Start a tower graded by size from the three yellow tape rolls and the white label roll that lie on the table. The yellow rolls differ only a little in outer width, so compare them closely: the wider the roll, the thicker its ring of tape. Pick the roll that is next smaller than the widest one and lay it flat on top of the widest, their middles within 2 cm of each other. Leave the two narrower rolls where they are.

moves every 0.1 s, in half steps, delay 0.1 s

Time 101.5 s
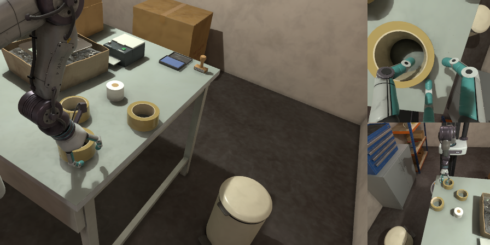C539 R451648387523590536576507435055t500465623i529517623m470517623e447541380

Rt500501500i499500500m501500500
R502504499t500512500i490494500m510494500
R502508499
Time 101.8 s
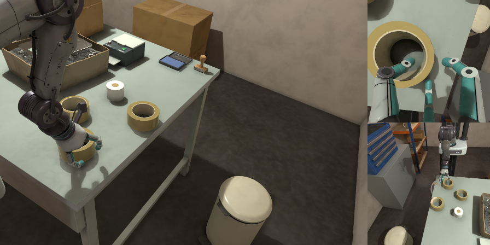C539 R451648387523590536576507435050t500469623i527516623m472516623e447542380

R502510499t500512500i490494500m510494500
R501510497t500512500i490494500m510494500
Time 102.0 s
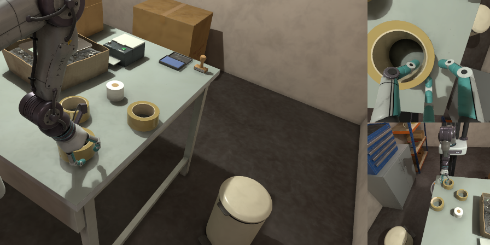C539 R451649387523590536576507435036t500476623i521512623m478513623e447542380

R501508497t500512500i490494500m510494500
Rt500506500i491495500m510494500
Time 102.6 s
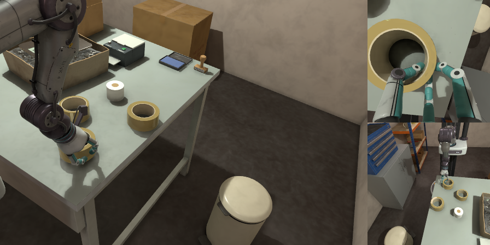C539 R451649387523590536576507435014t500485622i511506621m488507621e447543380

R503452503i486491491m516491490
R505438502t500518490i487492492m514491491
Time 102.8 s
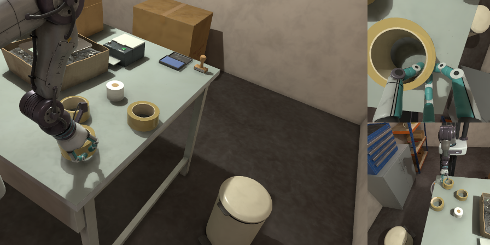C539 R452645388523590536576507435013t500484623i510506620m489506621e446538378

R511434506500502500500t500517491i488492492m514491491
R516442513i488492492m513491491
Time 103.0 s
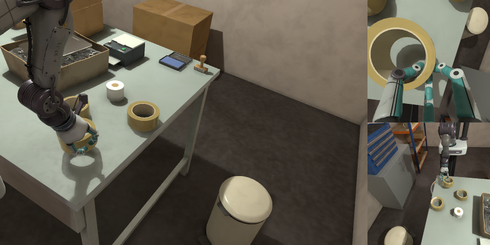C539 R452640388523590536575507435013t500485623i510506620m489506621e445534377

R517462517500502500500i488491492m513491491
R515480518t500517490i488491492m513490491
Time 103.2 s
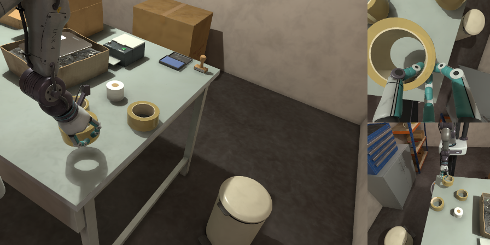C539 R454634390523590536575507434013t500484623i510506620m489506621e444526373

R511492511i489491492m513490491
R504496505t500518490i489491492m512490491
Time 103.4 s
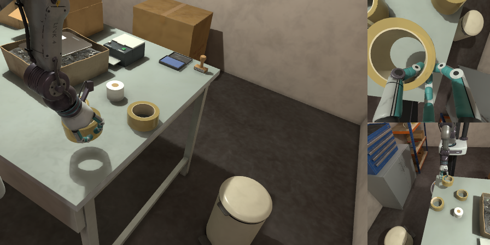C539 R456633392523590536575507434013t500484622i510506620m489506621e443524372

Ri489491492m512490491
Ri489490492m512489491
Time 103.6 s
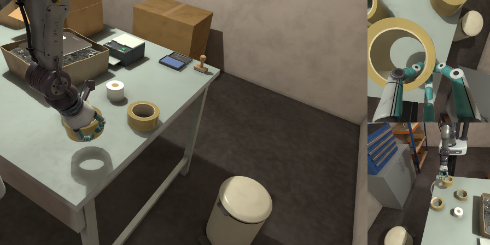C539 R456632392523590536575507434013t500485622i510506620m489506621e443524372

Rt500517490i490490492m512489491
R499500498501502502500i490490492m512489491
R509498507t500518490i490490492m511488491
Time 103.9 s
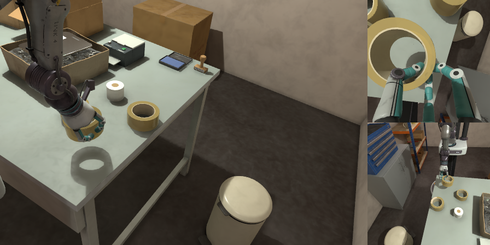C539 R456633392523591536574507433013t500484622i510506620m489506621e443524372

R527498524501504502500i490489493m511488491
R545498545501506502500i490489493m511488491
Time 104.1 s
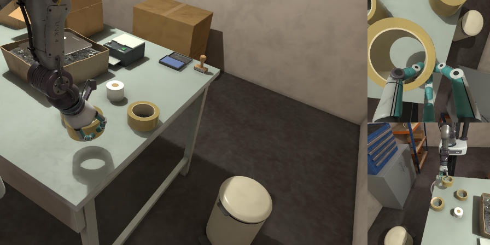C539 R457632393523591535574507433013t500485622i510506620m489506621e443523372

R562498560499508503500i491489493m511488491
R573498570498510505500i491489492m511487491
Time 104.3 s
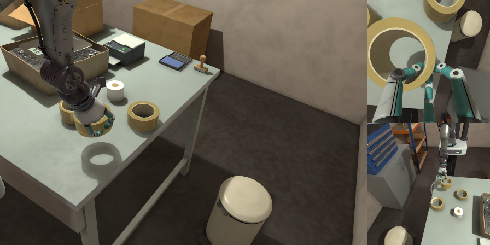C539 R463633399524591534572507431013t500485622i509505620m489506621e444524371

R574496574498510505500i491489492m511487491
R574496574498510505500i491489493m510487491
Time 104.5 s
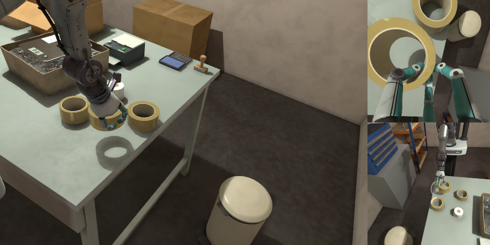C539 R473633408523592532569508428013t500484622i509505620m489506621e447527372

R574498574500510504500i492489493m510487491
R572504569501508502500i492489493m510487491
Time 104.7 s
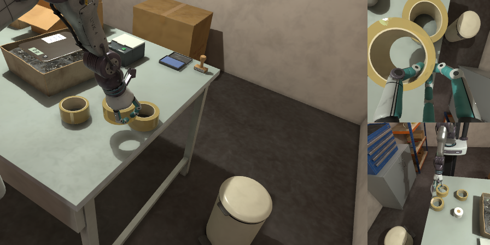C539 R481633416522593530566508425013t500484622i509505620m489506621e449532373

R564512559501506502500i492489493m510487492
R550518545501504502500i492489494m509487492
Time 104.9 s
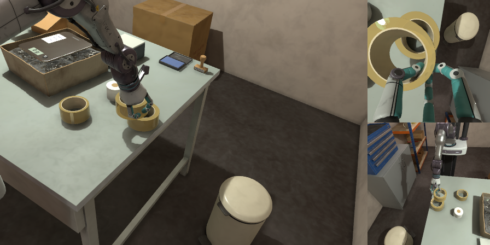C539 R486633422522593529564508424013t500484622i509505620m489506621e450535374

R536522531i493488494m509487492
R521522515i493488494m509487492
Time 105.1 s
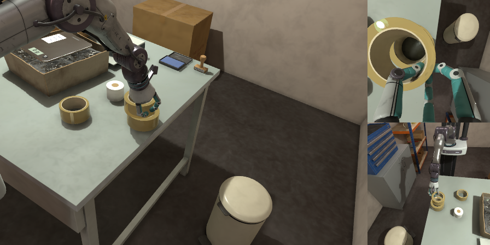C539 R492636427522594528563508423012t500484622i509505620m489506621e453545376

R508518503i493488494m509487492
R502512499502500499500i493488494m508487492
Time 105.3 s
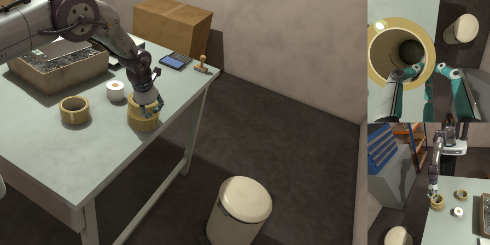C539 R493638427522593528563508423012t500485622i509505620m490506621e454547377

Rt500519489i493488494m508487492
Ri494488494m508487493
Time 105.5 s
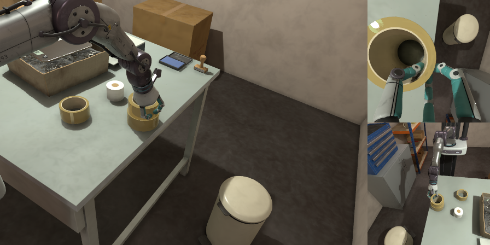C539 R493639427522593528563508423012t500485622i510506621m490506620e454548377

Rt500518490i494488494m508487493
Ri494488494m507486493
R499502498t500510495i496495497m505494497
R499500498t500501500i499500500m501500500
R501498497t500498500i502501500m498501500
R501496497t500496500i504502500m496502500
R499488496t500490500i511507501m489506501
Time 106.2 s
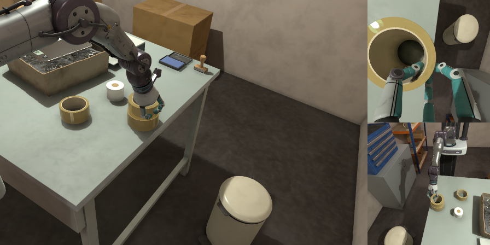C539 R493639427522593528563508423015t500483623i510506621m489506621e454548377

R499478496t500476500i524514502m479512503
R499460496t500468500i531518502m470517502
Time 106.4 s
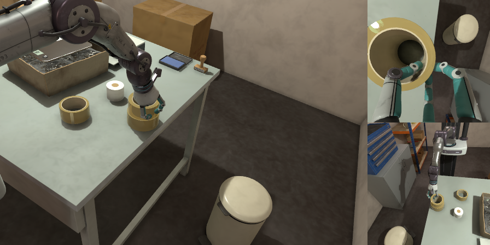C539 R493638427522593528563508423023t500479623i514508621m485508621e454547377

R499438496t500465500i534520501m466520501
R496420495499500503500t500473500i528516500m471517500
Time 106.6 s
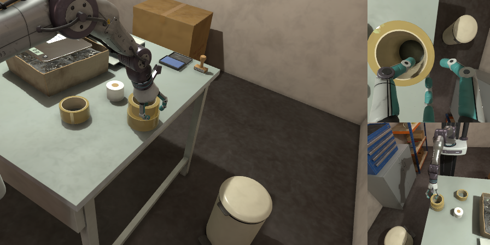C539 R493634427522593528563508423061t500460623i531518623m470517624e453544376

R496408489497500503500
R489412477495500504500t500493500
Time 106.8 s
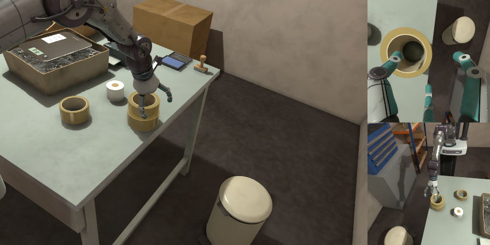C539 R492623427522594528563508423114t500436624i555532624m445532624e451534373

R478426461495500504500
R472446455t500499500
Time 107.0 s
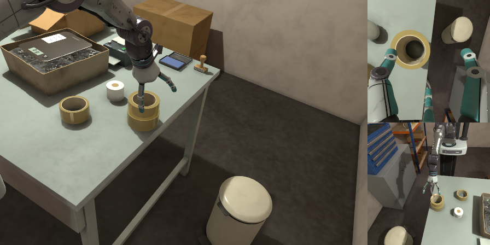C539 R491614424521594526563508423119t500432624i559534623m441534624e449527370

R471466460497500503500
R480482471
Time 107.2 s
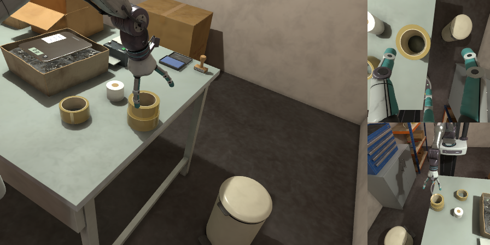C539 R488610420521594526563508423119t500432624i559534623m441534623e447524368

R490494487
hold
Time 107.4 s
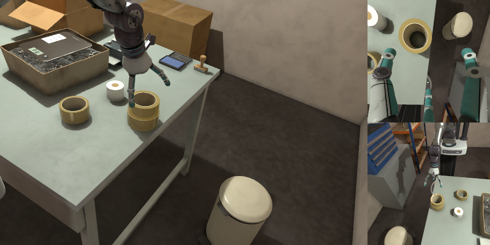C539 R486608417520595525563507422119t500431623i559534623m441534623e446520366

hold
hold
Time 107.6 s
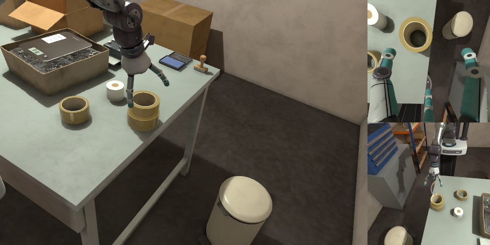C539 R486608417520595525563507422119t500431623i559534623m441534623e446520366

R501498497
hold
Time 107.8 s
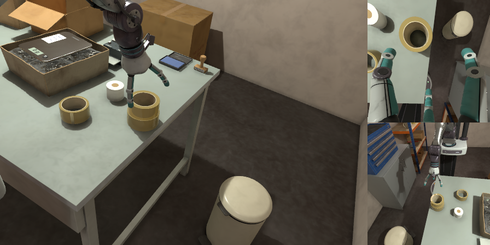C539 R486608417520595525563507422119t500431623i559534623m441534623e446520366

hold
hold
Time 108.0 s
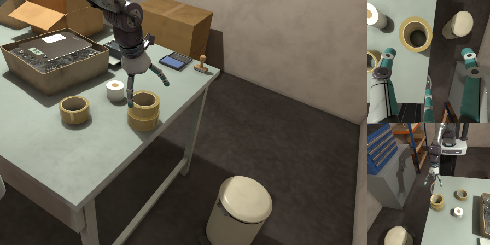C539 R486608417520595525563507422119t500431623i559534623m441534623e446520366

hold
hold
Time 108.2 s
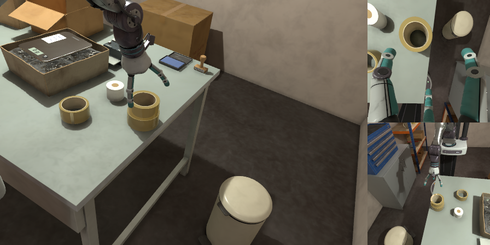C539 R486608417520595525563507422119t500431623i559534623m441534623e446520366

hold
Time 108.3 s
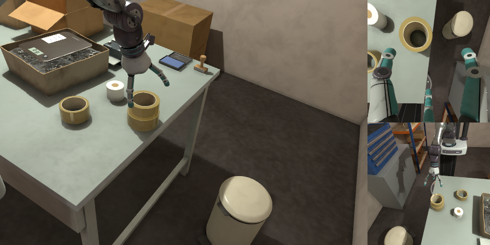C539 R486608417520595525563507422119t500431623i559534623m441534623e446520366

hold
hold
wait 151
done
